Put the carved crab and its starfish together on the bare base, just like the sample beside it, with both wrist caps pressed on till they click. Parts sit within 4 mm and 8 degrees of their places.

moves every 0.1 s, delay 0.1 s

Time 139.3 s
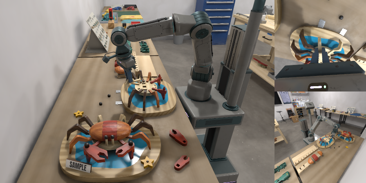C530 R492615478519598509451501587010e568546479

R500518501
R500513501
hold
R500502500
hold
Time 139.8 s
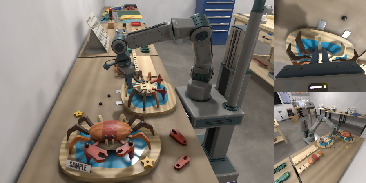C530 R492622479518598509451501587010e567548477

hold
R500500500501499500500
hold
R499501500
R499502500
R500503500
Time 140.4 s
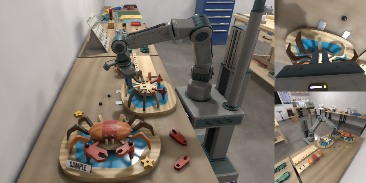C530 R492623479518598510451500587010e567548477

R500503500
R500504500
R500504500
R500504500
R499503500
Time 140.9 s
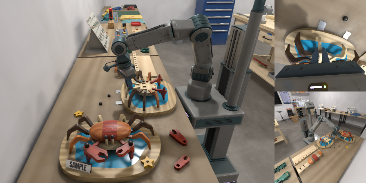C530 R492625479518598510451500587010e567549476

R499503500
R499503500
R499503500
hold
R500500500500500500500
hold
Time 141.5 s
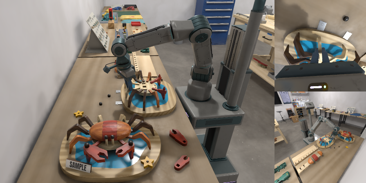C530 R492626479519598510451500587010e567549476

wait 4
R499500500500500500514
R499500500500500500510
hold
hold
hold
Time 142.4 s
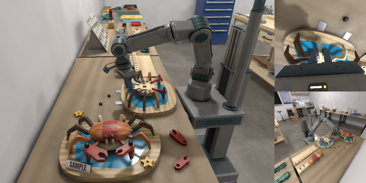C530 R492626479519598510451500587020e566549475

hold
R500494500
R499488499500500500505
R498480499
R498475499
R498473499
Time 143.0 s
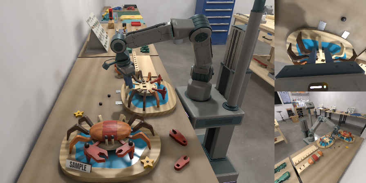C530 R491620478518598510451500587025e567549476

R497473499
R497478499
R498484499
R500492499500500500503
R500497500
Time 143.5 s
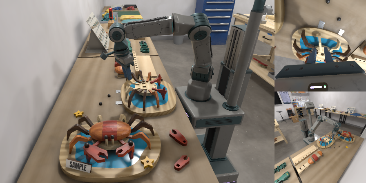C530 R490609478518598510451500587025e567547478

R500500501500500500495
R500500500
R500500500
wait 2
R500499501
R500495503501501501500
R500488509502503503500
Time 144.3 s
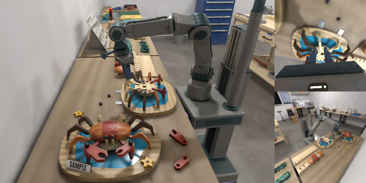C530 R490608478518598511451500587023e567547478

R501479516503506506500e511490510
R502470524504509508500
R502462533505513510500
R503457541506516511500e520482522
R506453550506519512500
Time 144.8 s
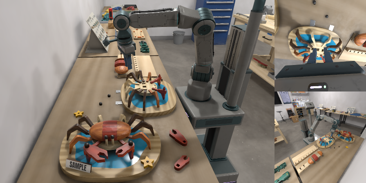C530 R490596488509599515463490592023e573542483

R509451560505522513500e524480533
R511453569504524513500e524481538
R513457579504527513500e521483543
R514465587503530512500e518485548
R513474592501531511500e513488553
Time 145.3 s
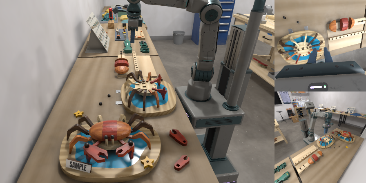C530 R495572520494597522506478597023e585532502

R510484595499532510500e507491557
R504494593497532509500
R496505587495530509500e494499561
R488514580494529509500e487504558
R480523571493527508500
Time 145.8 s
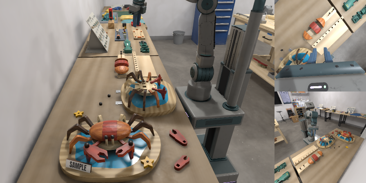C530 R499565567490597524561487578023e588528532

R474530564494526507500e474513550
R472537558494524505500e469516543
R470541549495522504500
R471544543497521502500e465521531
R473544537498519501500
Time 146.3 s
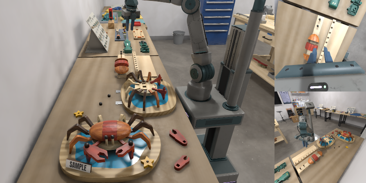C530 R486582600489598517590502543023e574536558

R475543529500517500500e467520518
R479540525501515500500
R482535519502512499500
R485529514502509499500e478515505
R489522510502507500500
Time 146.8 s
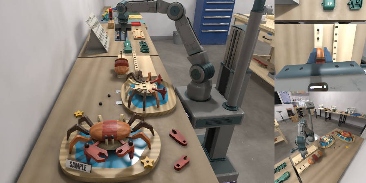C530 R475604615496598519599501515023e557547568

R493514506501505500500
R497507504
hold
R499500499501500500500
R500500499
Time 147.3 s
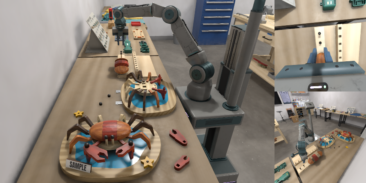C530 R471611619498598520600500507023e552551569

hold
R500501501
R500505502
R500512502
R500518504
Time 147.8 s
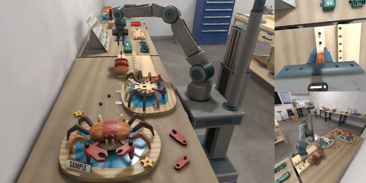C530 R471612619498598521600500507023e552551569

R500522505
R499524505
R500522504
R500518503
R500512503
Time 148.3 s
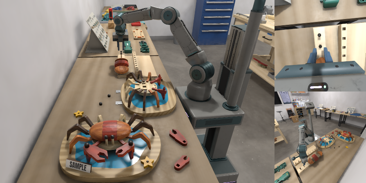C530 R471623621498598521600500507023e550553571

R500506501
hold
hold
hold
R500503501
R500506502
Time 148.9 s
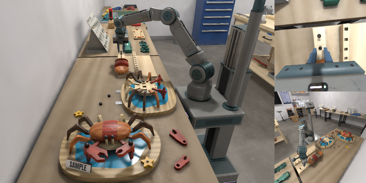C530 R471626622498598521600500507023e550553572

R500510503
R500511503
R500510502
R500508501
hold
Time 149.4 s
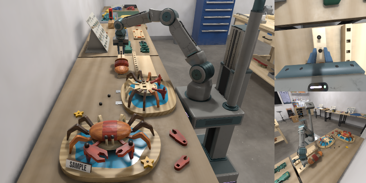C530 R471630623498598521600500507023e549554573

R500502500
hold
R500500500500500500477
hold
hold
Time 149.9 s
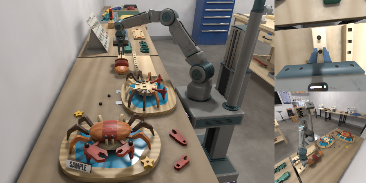C530 R471632623498598521600500507012e549555573

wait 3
R500498500
R500495500
R500492500
R500489500
R500485500
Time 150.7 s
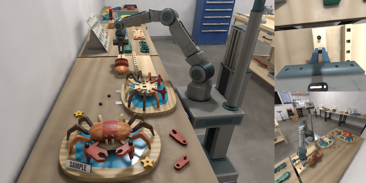C530 R471630623498598521600500507012e549554573

R500480499
R503475493
R506472486
R512475474
R517482464
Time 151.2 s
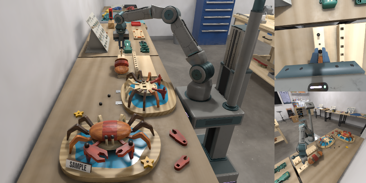C530 R472619620498598521600500507012e551551570

R520486458e525475476
R520486457
R521487457
R520488455
R520489455
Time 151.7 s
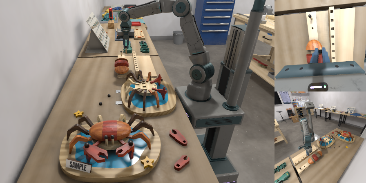C530 R483610597498598521600501507012e564539556

R520491455
R519494454
R519496454
R520497455
R520497455
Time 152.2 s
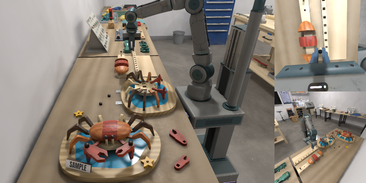C530 R492607576498598521600501507012e576531541

R519498454
R518498454
R519498455
R519498455
R519499454
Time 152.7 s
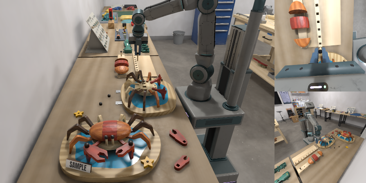C530 R503606550498598521600500507012e588528529

R518499454
R519498455e519501482
R519497455
R519497455
R518497454
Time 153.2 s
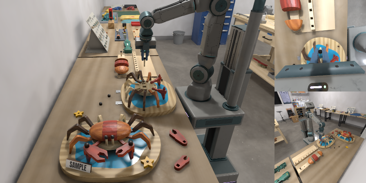C530 R512605526498598521600501507012e598528519

R519498454
R519498454
R519500455
R517502458
R513511469
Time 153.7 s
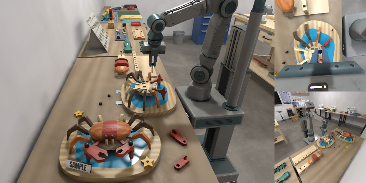C530 R522604502498598522600501507012e605529515

R507519482
R502523494
R500521498
R500516500
R500512500
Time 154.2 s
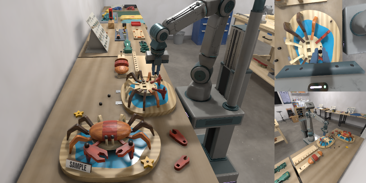C530 R525613495498598521600500507012e603529516

R500506500
hold
hold
R500501500
R500502500
R501503501
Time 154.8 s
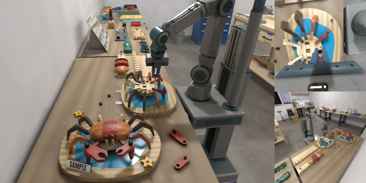C530 R525616495498598521600500507012e601529517

R501504501
R501504500
R500503500
hold
hold
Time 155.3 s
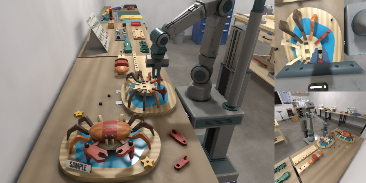C530 R525618495498598521600500507012e601529517

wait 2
R501501500
hold
R500502501
R500503501
R500504501
R500504500
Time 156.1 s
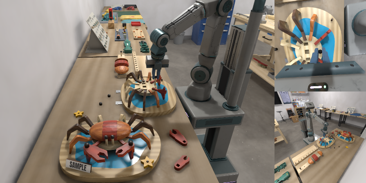C530 R525619496498598521600500507012e601529517

R500504500
R500503500
R500503500
R500503500
R500503500
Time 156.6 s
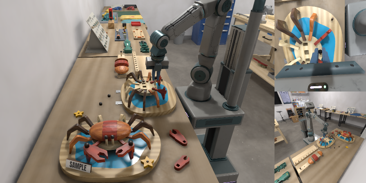C530 R525621496498598521600500507012e599528518

R500502500
hold
hold
hold
R500500500500500500514
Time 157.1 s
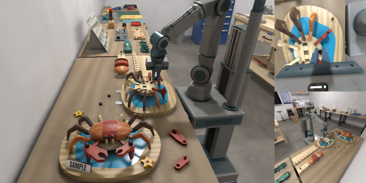C530 R525621496498598521600500507012e599528518

R500500500500500500512
hold
hold
hold
hold
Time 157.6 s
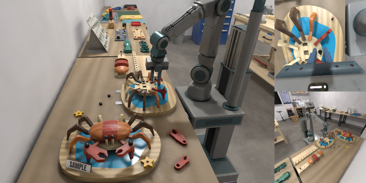C530 R525621496498598521600500507024e599528518

R500493500
R500484500
R499474501
R497471507
R491479522
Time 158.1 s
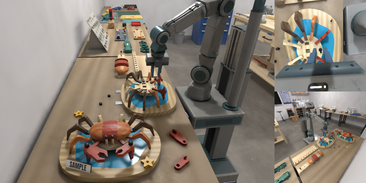C530 R525614496498598521600500507024e602529517

R486491536
R483498544
R482500545
R482501545
R483502545
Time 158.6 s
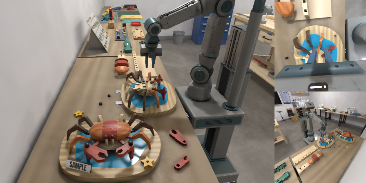C530 R517610515498598521600500507024e602529517

R483501544
R482500543
R482500544
R483501545
R483501545
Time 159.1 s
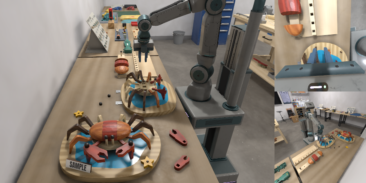C530 R508610538499598521600500507024e594528523

R482501545
R482501545
R483501544
R483502544
R482502544
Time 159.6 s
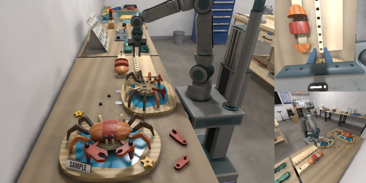C530 R499611562499598521600500507024e584529532

R482502545e480507527
R482503544
R483504544
R482505543
R482506544
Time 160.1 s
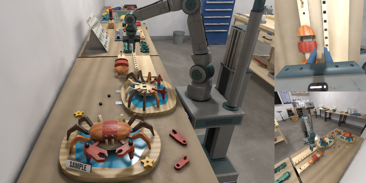C530 R491612582499598521600500507024e573533546

R482506545
R481506544
R481506544
R481507544
R481507543e479523530
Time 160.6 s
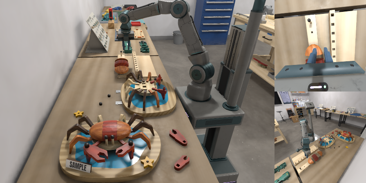C530 R481616608499598521600500507024e562541560

R481507543
R482508543
R484511538
R487514531
R493516520
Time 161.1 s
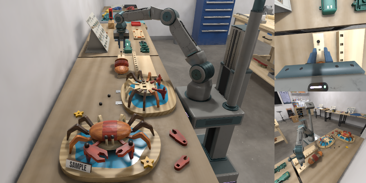C530 R472620629499598521600500507024e550554574

R497516509
R500510502
hold
R500501500
R500500500
hold
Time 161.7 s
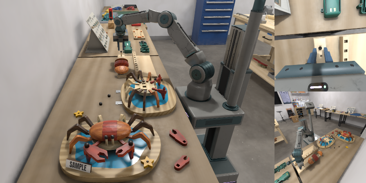C530 R470626633498598521600500507024e547559577

R500502501
R500506501
R500511502
R500513502
R500511502
R500508502
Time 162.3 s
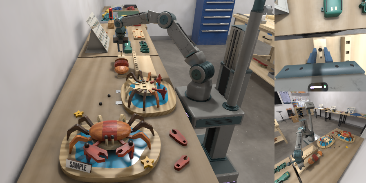C530 R470630634498598521600500507024e547560578

hold
hold
R500500500500500500476
hold
hold
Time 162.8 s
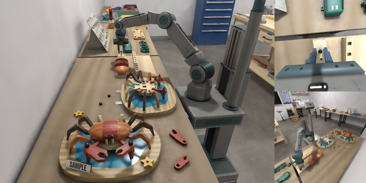C530 R470632634498598521600500507022e546561578

hold
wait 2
R499497500
R499495500
R500492499
R500489499
